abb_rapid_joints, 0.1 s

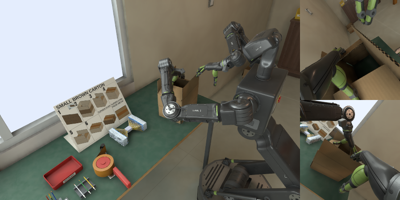R joints 124 19 -82 140 79 -103 118, 317 -23 281, 26 1 -97, 96 3 26, 96, tips 15 -12 123, 21 105 124, 4 107 125, -13 107 122, -28 104 102. L joints 74 20 -50 83 90 -89 -31, 498 14 202, 0 -2 -100, -3 100 -2, 96, tips 15 37 106, 21 -130 107, 4 -131 108, -13 -131 104, -30 -123 85. Torso joints 324. Base. Camera -116 1032 942, 52 -62 -58, -79 -61 -6
T_ROB_R: MoveAbsJ [123.8,18.6,-82.1,140.0,79.3,-103.1,118.0], vmax, fine, tool0;
T_ROB_R: g_MoveTo 96.0;
T_ROB_R: Set_thumb [15.4,-12.2,122.9];
T_ROB_R: Set_index [21.1,105.4,124.3];
T_ROB_R: Set_middle [4.2,106.6,125.1];
T_ROB_R: Set_ring [-12.6,106.9,121.7];
T_ROB_R: Set_little [-28.4,104.3,102.3];
T_ROB_L: MoveAbsJ [74.4,19.6,-50.1,82.8,89.6,-88.9,-30.9], vmax, fine, tool0;
T_ROB_L: g_MoveTo 96.0;
T_ROB_L: Set_thumb [14.9,36.6,105.9];
T_ROB_L: Set_index [20.7,-129.8,106.6];
T_ROB_L: Set_middle [4.4,-130.7,107.5];
T_ROB_L: Set_ring [-12.6,-130.8,104.4];
T_ROB_L: Set_little [-30.1,-123.4,85.4];
Set_torso [323.8];
Set_base [0.0,0.0,0.0];

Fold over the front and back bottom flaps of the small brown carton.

T_ROB_R: MoveAbsJ [128.3,11.9,-89.9,137.4,77.9,-97.0,123.7], vmax, fine, tool0;
T_ROB_R: Set_thumb [15.6,-11.6,122.9];
T_ROB_R: Set_index [21.0,105.4,124.4];
T_ROB_R: Set_middle [4.1,106.1,125.4];
T_ROB_R: Set_ring [-12.7,107.3,121.9];
T_ROB_R: Set_little [-28.3,104.5,102.3];
T_ROB_L: MoveAbsJ [71.4,20.1,-51.6,83.2,87.5,-86.8,-32.6], vmax, fine, tool0;
T_ROB_L: Set_thumb [14.9,36.6,106.7];
T_ROB_L: Set_index [21.0,-130.1,106.9];
T_ROB_L: Set_middle [4.4,-129.9,108.1];
T_ROB_L: Set_ring [-12.6,-131.0,104.3];
T_ROB_L: Set_little [-30.7,-125.1,83.0];
Set_base [0.0,0.1,0.0];
